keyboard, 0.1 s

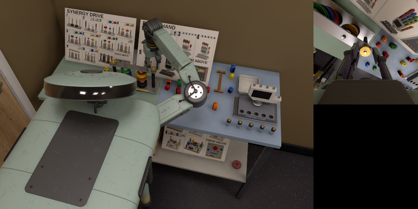R -20 1015 1032, 0 100 0, 94 0 34, 37. Base. Camera 1175, 0 79 61, 100 0 0

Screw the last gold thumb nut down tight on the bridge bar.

-
